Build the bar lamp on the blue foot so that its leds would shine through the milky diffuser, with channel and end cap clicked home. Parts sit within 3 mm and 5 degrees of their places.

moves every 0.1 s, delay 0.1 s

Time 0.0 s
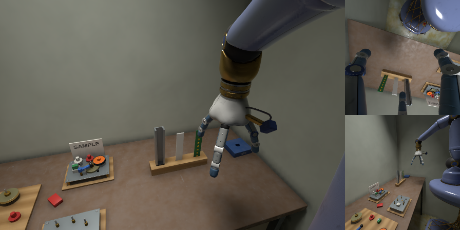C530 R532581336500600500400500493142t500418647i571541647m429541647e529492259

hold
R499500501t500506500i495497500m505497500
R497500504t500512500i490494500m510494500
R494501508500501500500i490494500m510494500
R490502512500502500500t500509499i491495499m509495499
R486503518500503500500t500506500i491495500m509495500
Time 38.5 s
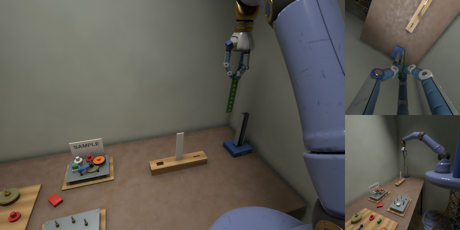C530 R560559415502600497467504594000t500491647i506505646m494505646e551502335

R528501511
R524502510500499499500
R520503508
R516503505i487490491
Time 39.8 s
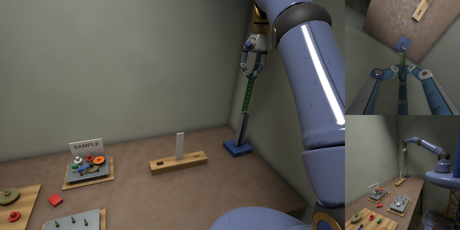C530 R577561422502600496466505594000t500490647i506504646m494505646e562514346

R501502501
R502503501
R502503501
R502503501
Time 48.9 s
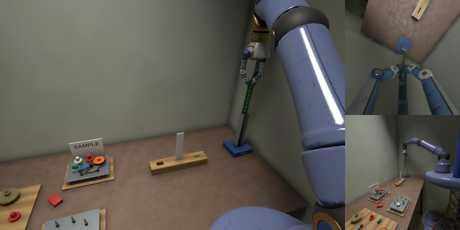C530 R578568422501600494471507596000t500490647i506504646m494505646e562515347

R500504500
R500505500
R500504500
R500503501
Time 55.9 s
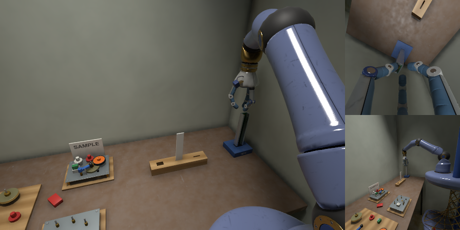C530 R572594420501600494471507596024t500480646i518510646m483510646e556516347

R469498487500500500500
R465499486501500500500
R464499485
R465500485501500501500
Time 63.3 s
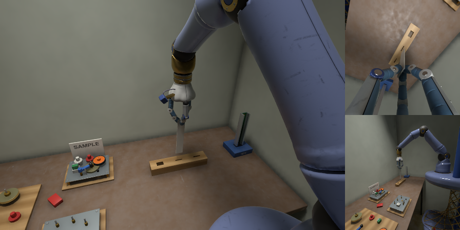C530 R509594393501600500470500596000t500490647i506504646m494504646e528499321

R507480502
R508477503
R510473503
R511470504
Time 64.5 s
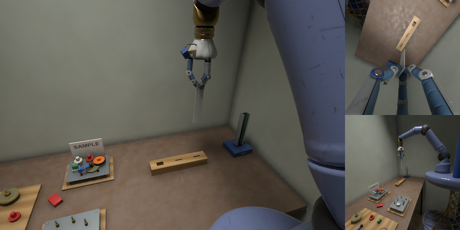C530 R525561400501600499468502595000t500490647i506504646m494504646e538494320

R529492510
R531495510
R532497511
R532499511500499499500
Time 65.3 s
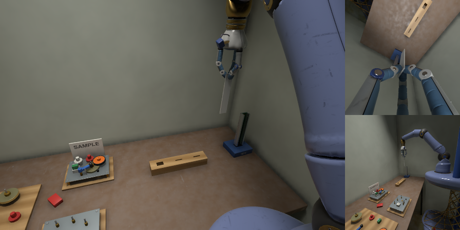C530 R552557410502600498467503594000t500490647i506504646m494504646e548498330

R531500510
R531500510
R529501509501500499500
R525502508
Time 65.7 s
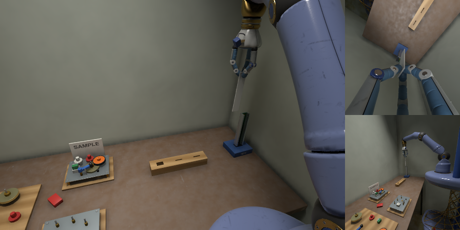C530 R566557414502600497466504594000t500490647i506504646m494504646e554503336

R521502507
R518503506
R513505504
R508506503
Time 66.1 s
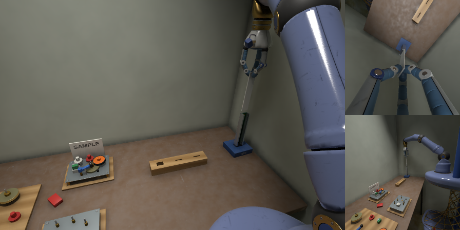C530 R575558418503600498466503594000t500490647i506504646m494504646e559508341

R505505502
R503503501
R502502500
R501502500
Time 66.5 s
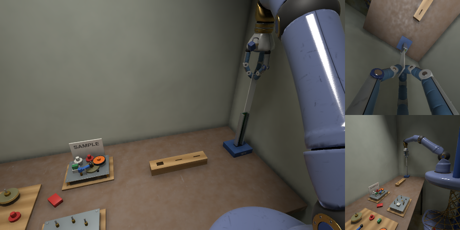C530 R578560419503600498466503594000t500490647i506504646m494504646e560509342

R500501500
R500501500
hold
hold
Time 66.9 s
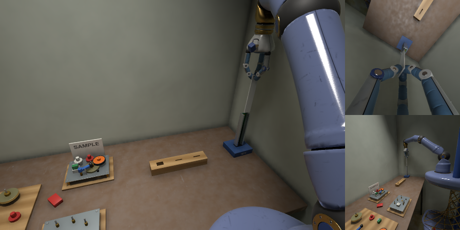C530 R578561419503600498466503594000t500490647i506504646m494504646e560509342

R500500500500499500500
R499501499
R499502499500499500500e495500500
R499503499e495500501
R499503499
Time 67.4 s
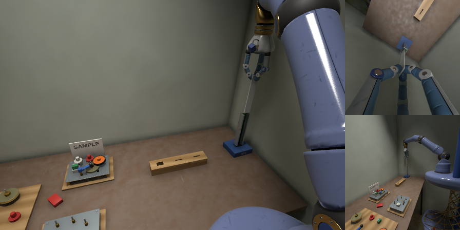C530 R578561419503600498465503594000t500490647i506504646m494504646e559509341

R500502499
R500502499
hold
hold
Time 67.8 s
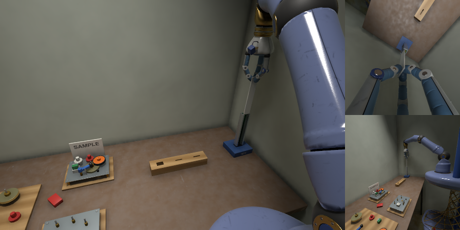C530 R578563419503600498465503594000t500490647i506504646m494504646e558508341

R500500500
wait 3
R500500500
R500501500
R500502499
hold
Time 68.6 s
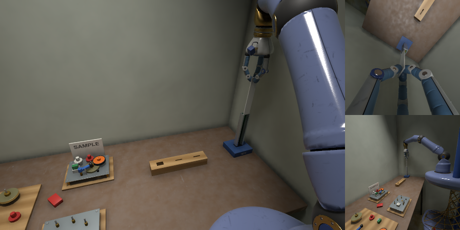C530 R578563419503600498465503594000t500490647i506504646m494504646e558508341

R500501500
R500502500
hold
hold
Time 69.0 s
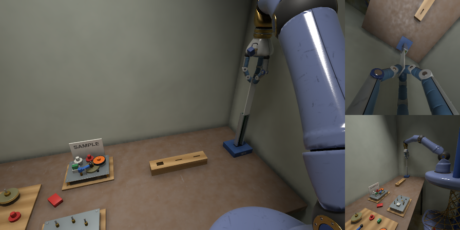C530 R578564419503600498465503594000t500490647i506504646m494504646e558508341

hold
R500500500
R500501500
R500502500
R500503500
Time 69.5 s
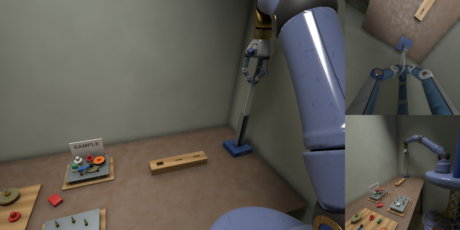C530 R578565418503600498465503594000t500490647i506504646m494504646e558508341

R501504500
R501504501499500500500
R501504501
R500505501
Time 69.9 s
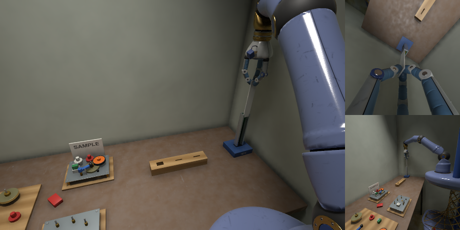C530 R578566419503600497465504594000t500490647i506504646m494504646e558508341

R500505500500500501500
R500504500
R501505501
R500505501499500500500
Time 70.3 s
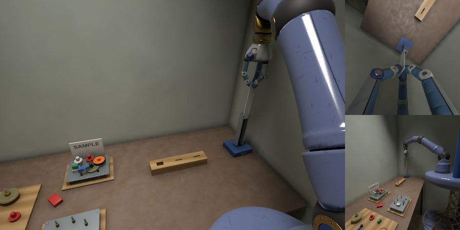C530 R578569419502600497465504594000t500490647i506504646m494504646e558509342

R500504500
R501504500
R501504500
R500504501
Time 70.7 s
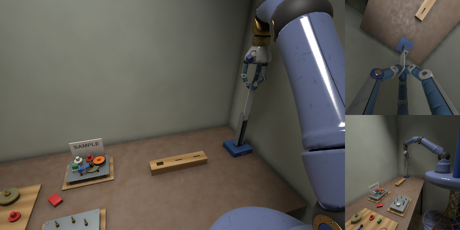C530 R578571419502600496465505594000t500490647i506504646m494504646e559510343

hold
R500501500
hold
R501500500499500501500
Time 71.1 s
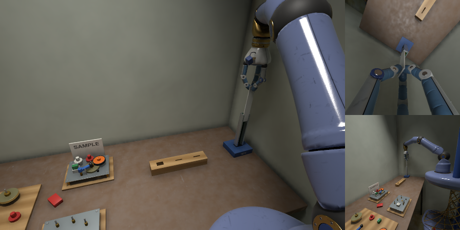C530 R578572419502600496465505594000t500490647i506504646m494504646e558510343

hold
R500500500500500500500
R500499499
hold
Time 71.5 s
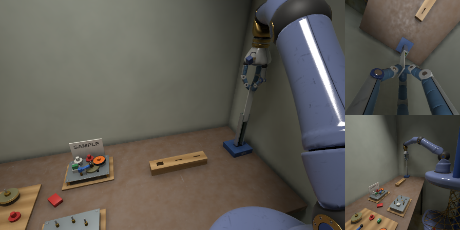C530 R578572419502600495465505593000t500490647i506504646m494504646e559511343

hold
hold
R500500500
R500501500
R500503500
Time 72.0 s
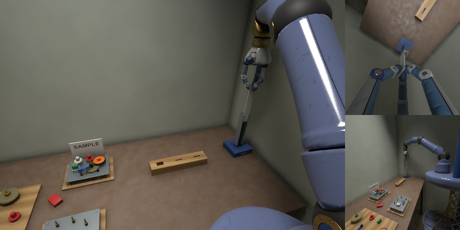C530 R578572419502600495465505593000t500490647i506504646m494504646e559511343

R500505500
R500507500
R500509500
R500511500
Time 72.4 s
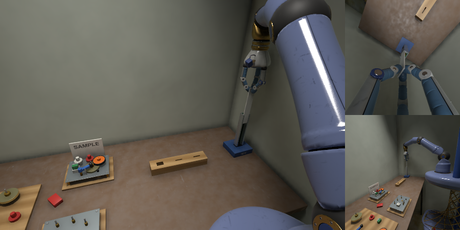C530 R578575419502600495465505593000t500490647i506504646m494504646e559511343

R500512500
R500512499
R500512500
R500512500
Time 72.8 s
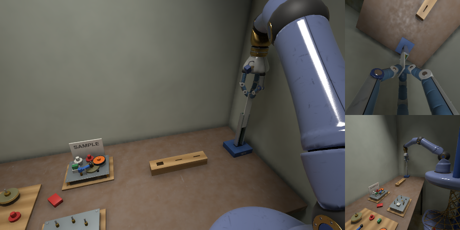C530 R578580419502600495465505593000t500490647i506504646m494504646e558511344

R500511500
R500512500
R500512500
R500512500
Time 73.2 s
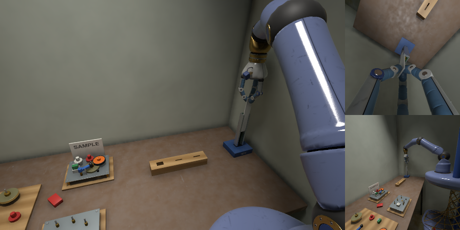C530 R579585420502600495465505593000t500490647i506504646m494504646e558512344

R500513499
R500513499
R500512500
R500512500
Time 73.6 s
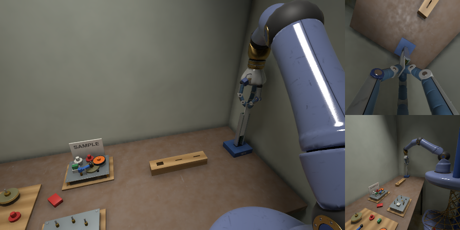C530 R579591419502600495465505593000t500490647i506504646m494504646e558513345

R500512499
R499511499
R499509500
R500507501
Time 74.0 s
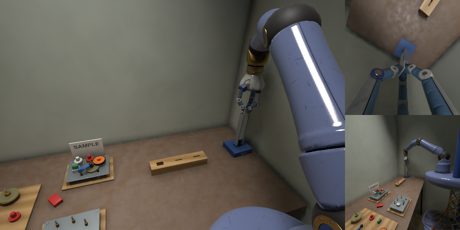C530 R578596419502600495465505593000t500490647i506504646m494504646e557514346

R500506500
R500504500
R500502500
hold
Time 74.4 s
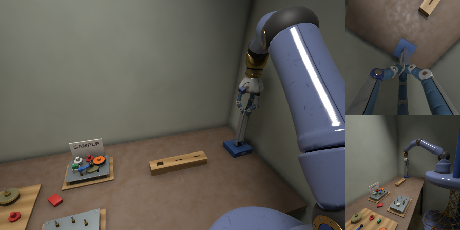C530 R578599419502600495465505593000t500490647i506504646m494504646e557515346

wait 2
Rt500506497i494496496m507496496
Rt500501500i499500500m501500500
Rt500499500i501500500m499500500
Rt500498500i501501500m499500500
Rt500498499i502501499m498501499
Rt500498499i502501499m498501499
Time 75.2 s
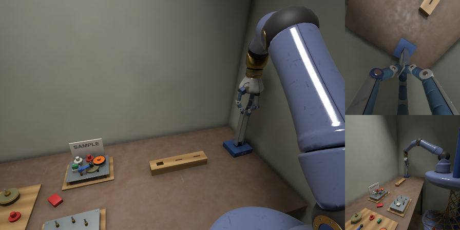C530 R578599419502600495465505593004t500488648i507505647m493505647e557515346

Rt500492499i508504500m492504500
Rt500488500i513506501m487507501
Rt500484500i517509501m483509501
Rt500486500i521511501m479511501
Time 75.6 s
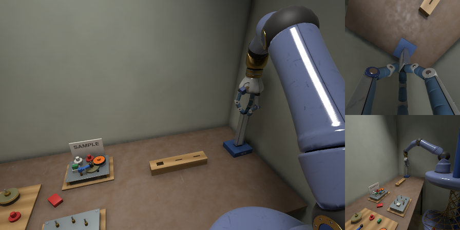C530 R578599419502600495465505593016t500481646i512508646m488507646e557515346

Ri519511500m481511500
Rm484509500
Ri502501500m497502500
Ri496498500m503498500
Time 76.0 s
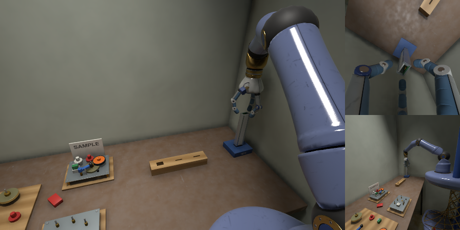C530 R578599419502600495465505593056t500467647i533519646m467519646e557515346

Ri495497501m506497501
hold
hold
hold
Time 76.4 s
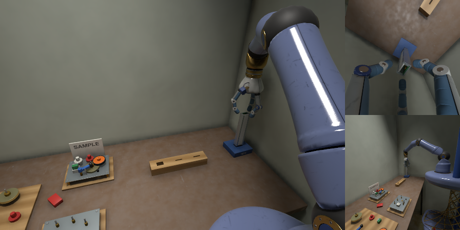C530 R578599419502600495465505593052t500467647i529517647m470517647e557515346

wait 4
R500499500
R500497500
R500494500
R500492500
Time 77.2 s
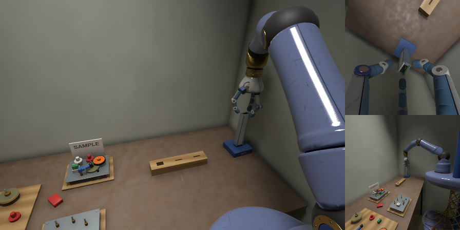C530 R578598419502600495465505593050t500467647i529516647m471517647e557515346

R500490500
R500490500
R500491500
R500493500
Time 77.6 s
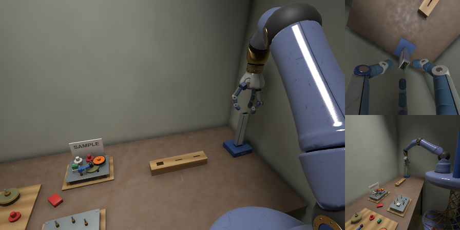C530 R578594419502600495465505593050t500467647i529516647m471517647e557514345

R500496500
hold
hold
hold
B499506500
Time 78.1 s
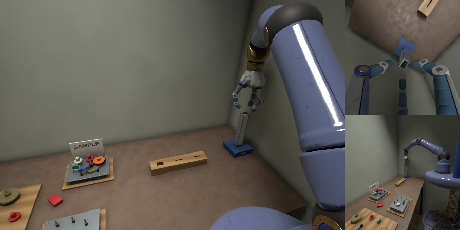C530 R578593419502600495465505593050t500467647i529516647m471517647e557513345

B497517500
R498499499 B494527500
B493534500
B493537500
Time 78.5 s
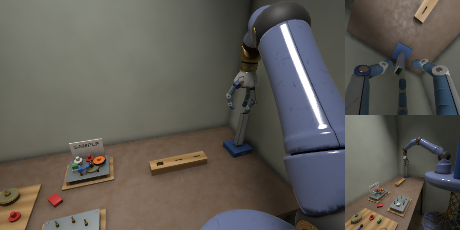C530 R569593417502600495465505593050t500467647i529516647m471517647e551513343

B493536500
B494530500
B495521500
B498510500
